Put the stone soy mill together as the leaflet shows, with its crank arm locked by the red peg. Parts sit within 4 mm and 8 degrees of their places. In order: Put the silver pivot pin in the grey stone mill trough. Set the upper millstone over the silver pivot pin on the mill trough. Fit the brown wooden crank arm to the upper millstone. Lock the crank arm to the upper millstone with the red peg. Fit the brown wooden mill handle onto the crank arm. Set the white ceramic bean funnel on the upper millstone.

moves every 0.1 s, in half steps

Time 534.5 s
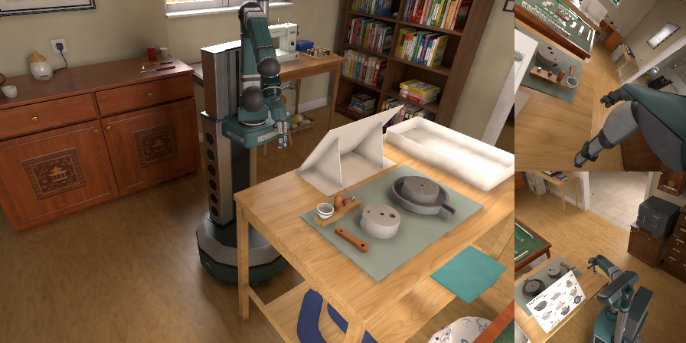C534 R521644515501600500519500402096t515488623i521606624m504606625e495564625

hold
R500496500
R500486500e500486500
R500470500e500468500
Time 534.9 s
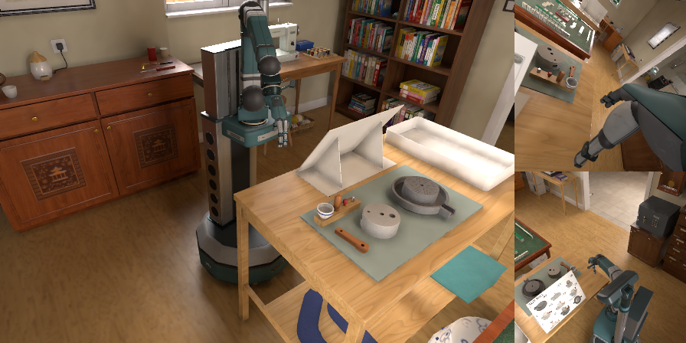C534 R521642515501600500519500402096t515488623i521606624m504606625e495563625

R500458500e500456500
R500450500e500456503
R500446500e499458504
R500450500e500458503
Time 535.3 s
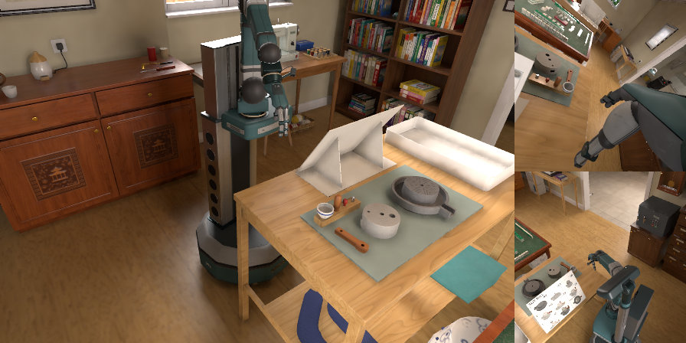C534 R521631515501600500519500402096t515488623i521606624m504606625e495554626

R500458500e500458500
R500460500e500458500
R500460500e500458500
R500458500e500458500
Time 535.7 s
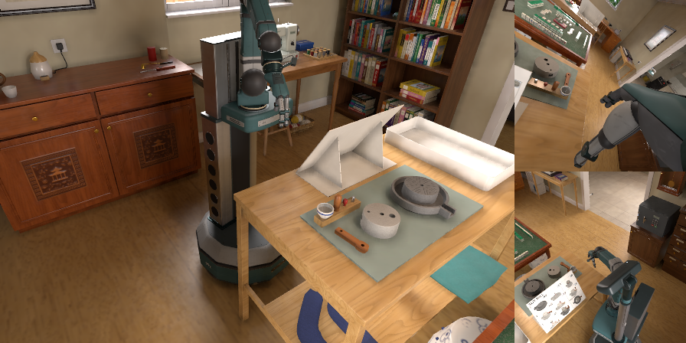C534 R521623515501600500519500402096t515488623i521606624m504606625e495545626

R500458500e500458500
R500458500e500458500
R500460500e501458499
R500466500e501456496
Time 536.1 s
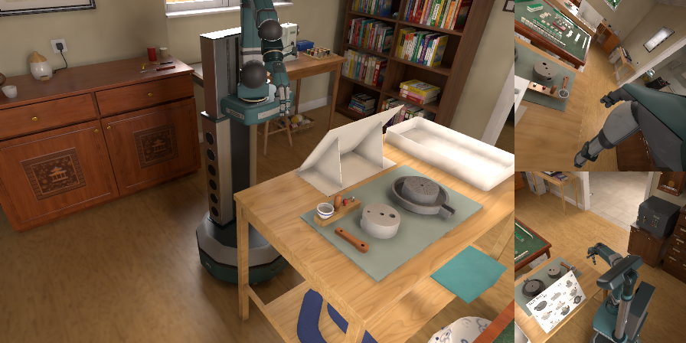C534 R521613515501600500519500402096t515488623i521606624m504606625e495536626

R500480500e501464496
hold
hold
hold
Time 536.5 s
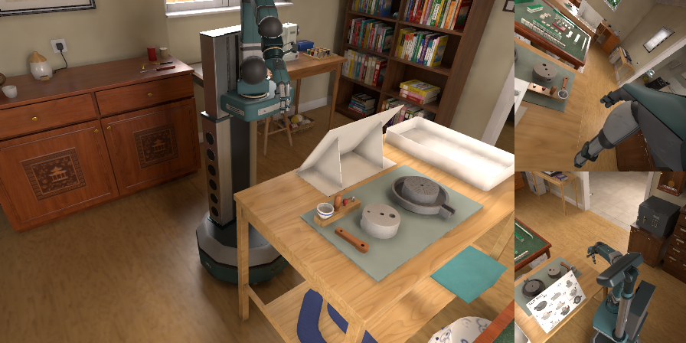C534 R521612515501600500519500402096t515488623i521606624m504606625e495532625

hold
R499498499
hold
Ri498500500m500487500
Ri496500500m500461491
Ri495500500m501444468
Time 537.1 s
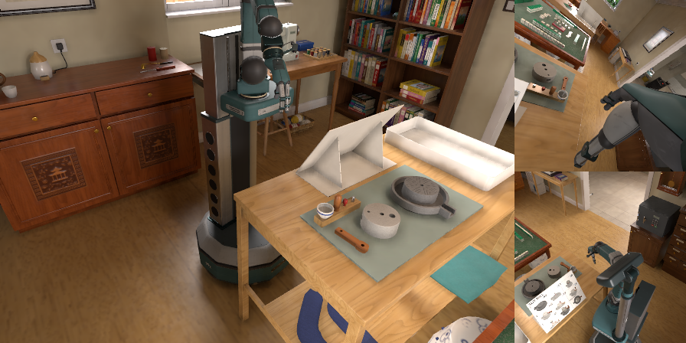C534 R521612515501600500519500402096t515488623i520606624m504597625e495532625

Rm502455454
Ri498500500m502478461
Rm501495480
hold
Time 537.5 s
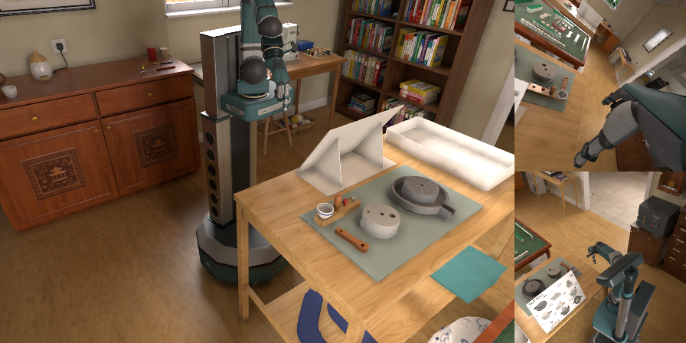C534 R521612515501600500519500402071t515488623i516605624m506544576e495532625

Rm500500498
R504502501500498500500t500509501i500491501
R518506504500494500500t500511501i500489501
R535510510501490501500t500514501i500486501
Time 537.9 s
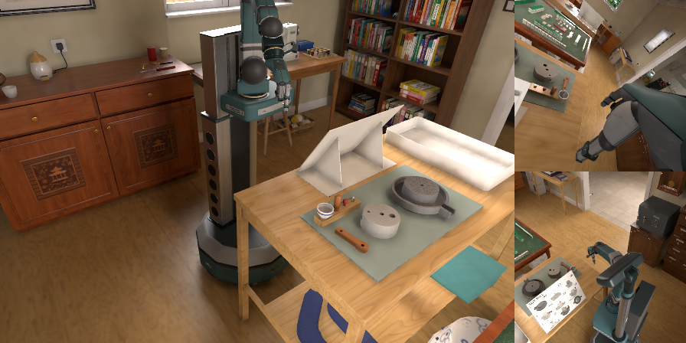C534 R522612515501600500520500402063t515493624i516599625m506544574e495532625

R556516518503482500500t500512500i500487500
R575520525501476501500t500513500i500487500
R586520534500472500500t500513500i500488500
R593518541500472500500t500512500i500488500
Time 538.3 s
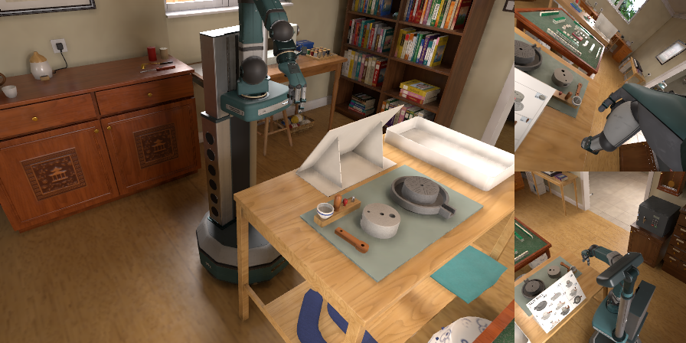C534 R536616520499600501536501407036t515511624i516581625m506544574e493531622

R596516546501470499500t500510500i500488500
R596512549500470500500t500509500i500495500
R593510555499470499500t500508500i500495500
R591508559499470499500t500504499i500493499m500500499
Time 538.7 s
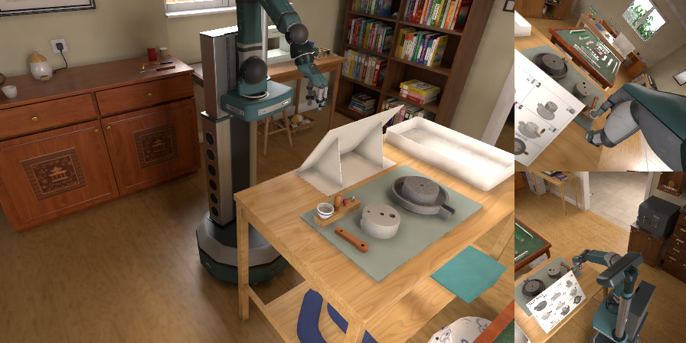C534 R554619529499600501555501417019t515523625i516571625m506544574e491531619

R584506558500472497500t500501500i499498500m500500499
R573506552500476497500t500507498i500493498
R555504542500482497500t500501500i500501500m500500501
R536504529500488497500t500505499i500495499m500500501
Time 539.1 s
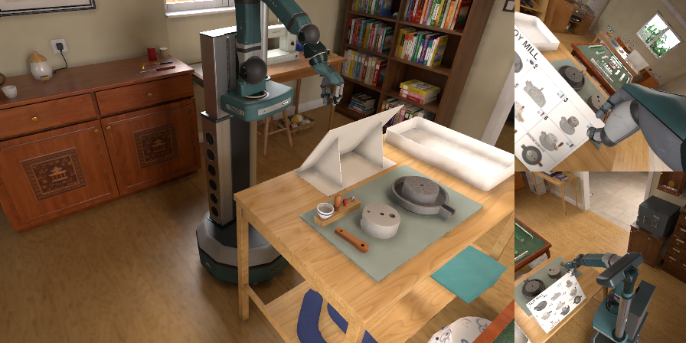C534 R567620538499600500568500426012t515527623i516565624m506543573e491531616

R521502516t500498501i500503501
Rt500498501
hold
hold
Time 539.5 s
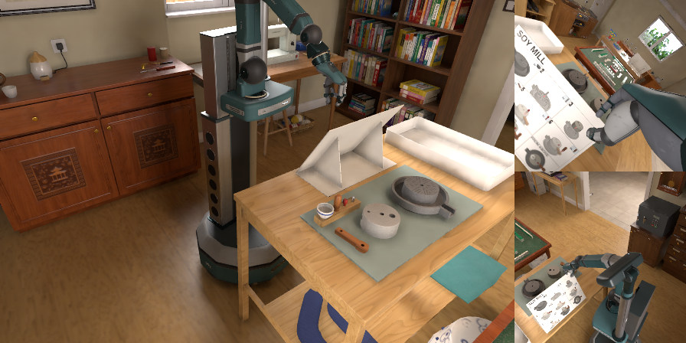C534 R570621541500600500570500429014t515526624i516567625m506544574e491531616

hold
hold
B500500499
B500500495
B499500487
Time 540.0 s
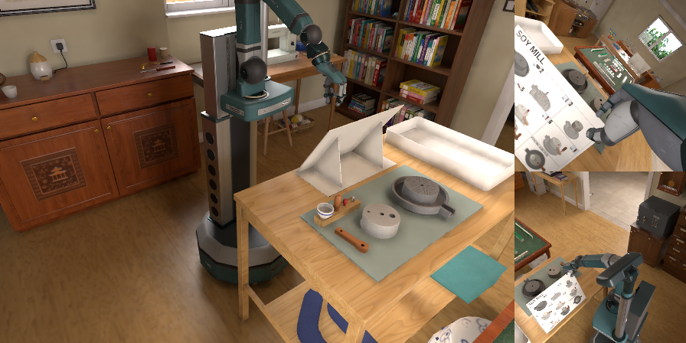C534 R570621540500600500570500428015t515526624i516567625m506544574e491531616

B498500478
R497498500 B497500471
B497500464
R499500499 B496500457
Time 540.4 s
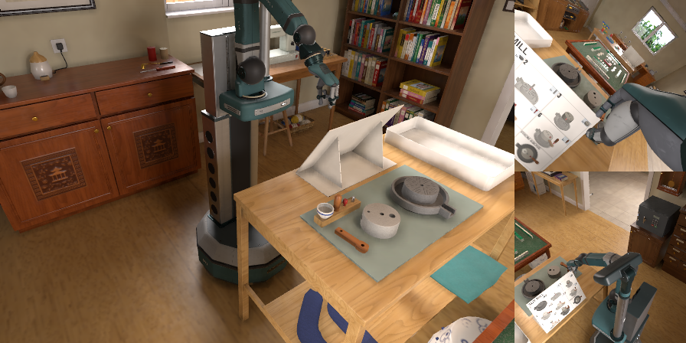C534 R561620534500600500563500422015t515526624i516567625m506544574e490531617

B495500450
B495500444
R499500501500500500500 B495500438
B494500433
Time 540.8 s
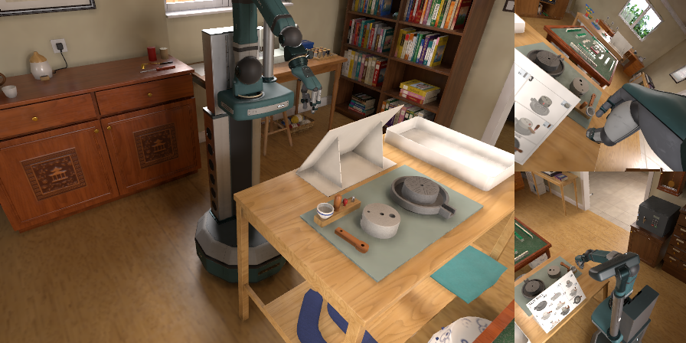C534 R544621524500600500549500413015t515526624i516567625m506544574e488531618

R499500499 B493500428
B493500423
B493501420
B493501418
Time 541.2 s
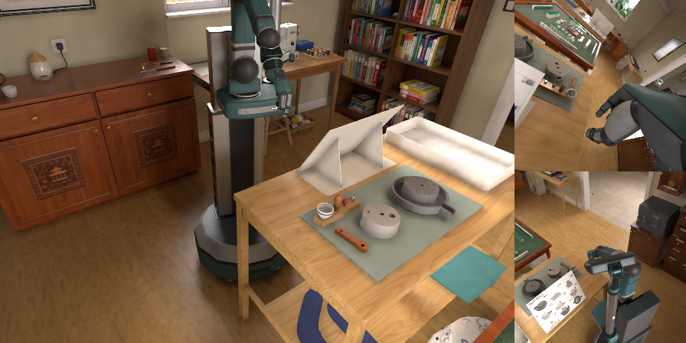C534 R520621516500600500528500404015t515526624i516567625m506544574e486531620

B492501416
B492501414
B492501413
B492501414
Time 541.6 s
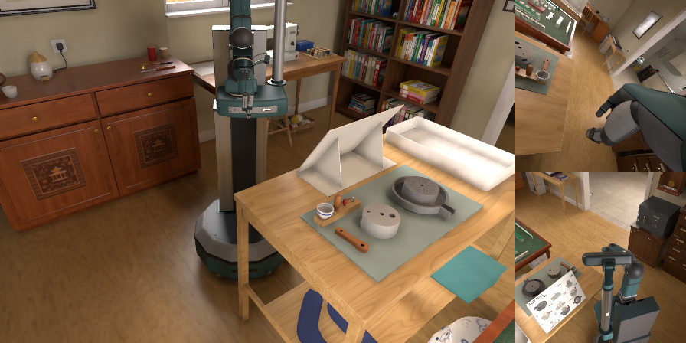C534 R494620514500600500506500400015t515526624i516567625m506544574e484531623

B492501414
B493501415
B493501418
B493501421
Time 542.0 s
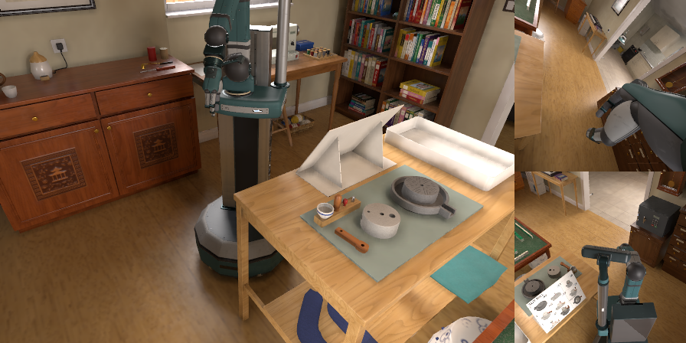C534 R466621518500600500481500402015t515526624i516567625m506544574e483531626

B493501424
B494501428
B494501433
B494501439
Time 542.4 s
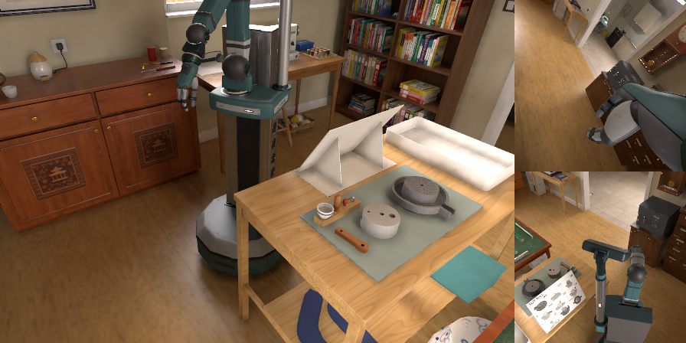C534 R444621527500600500461500408015t515526624i516567625m506544574e483531629

B495500445
B496500451
B497500457
R501500499 B497500464
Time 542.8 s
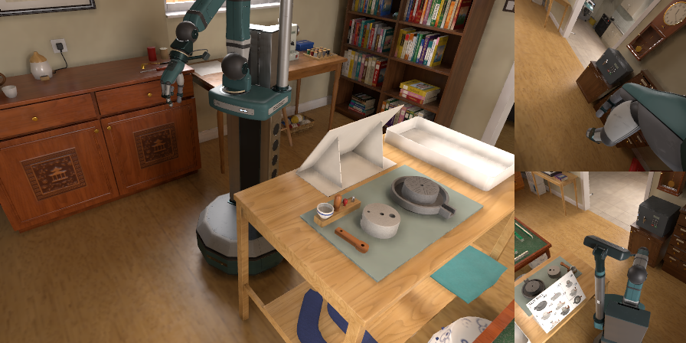C534 R428620537500600500447500415015t515526624i516567625m506544574e483531631

B497500471
B498500479
B499500487
B500500494
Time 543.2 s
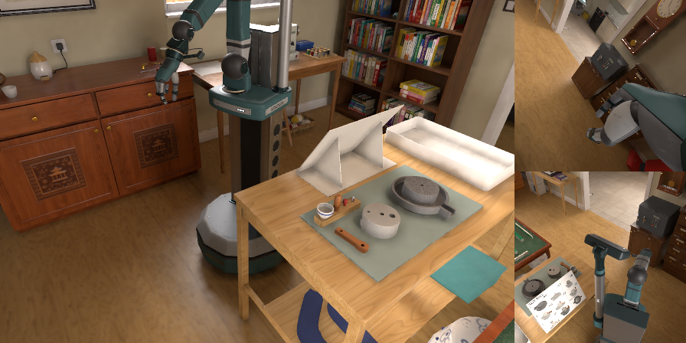C534 R423620541500600500442500419015t515526624i516567625m506544574e484531632

B503500492
B507500482
B513500467
B518500453
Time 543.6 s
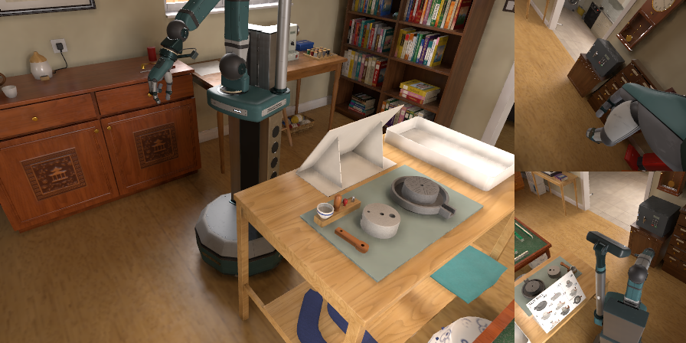C534 R415620542500600500437500422015t515526624i516567625m506544574e482531630

B523499442
R497500500 B526499432
B528498426
B530498422
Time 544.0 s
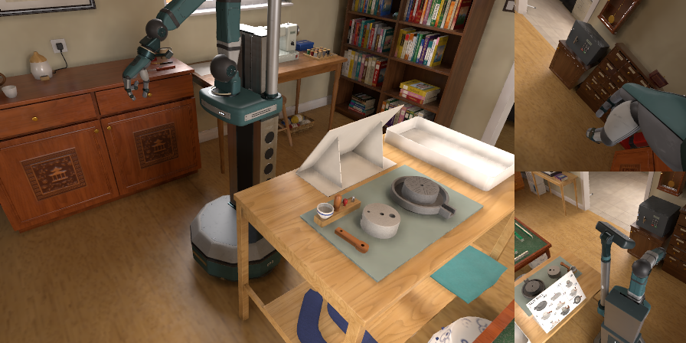C534 R391620550500600500423500436015t515526624i516567625m506544574e474531623

B531498420
B530498422
B528498425
B526498432
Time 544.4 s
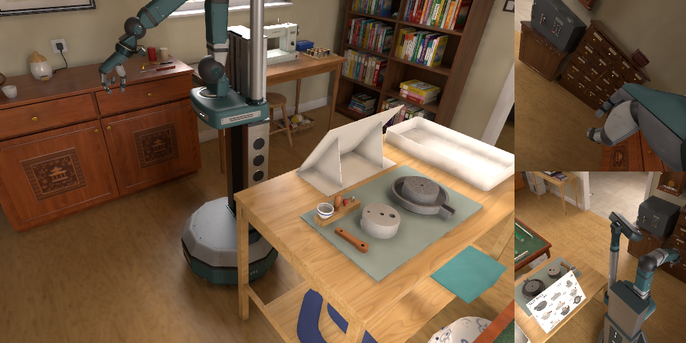C534 R366620563500600500411500455015t515526624i516567625m506544574e463531616

B523498441
B519499452
B514499466
R503500500 B508499480
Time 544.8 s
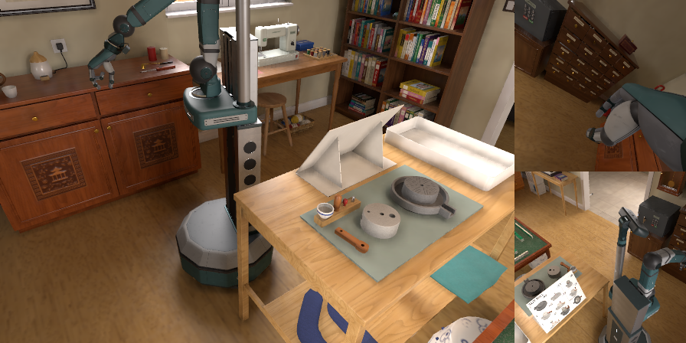C534 R353620573500600500406500466015t515526624i516567625m506544574e456531613

B504500493
B503500503
B507500509
R499500499 B512500514
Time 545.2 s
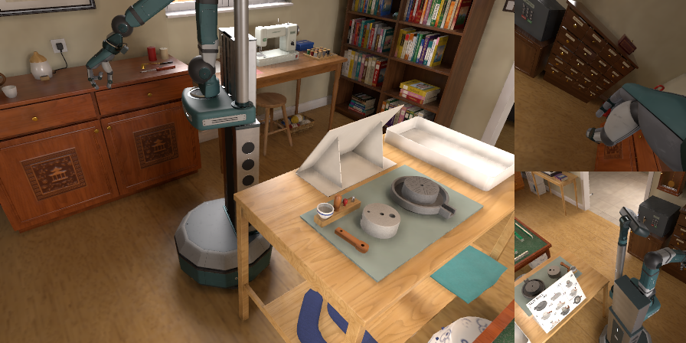C534 R352620572500600500406500466015t515526624i516567625m506544574e454531613

B516500519
B520500525
B525500530
B530501534
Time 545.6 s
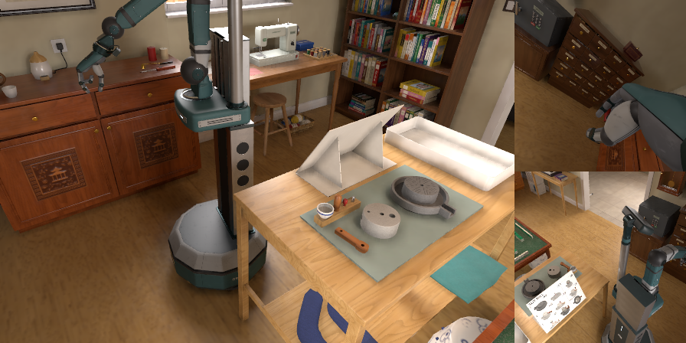C534 R347620560500600500409500459015t515526624i516567625m506544574e446531609

B534501539
B538501543
R501500499 B541501547
B545502553
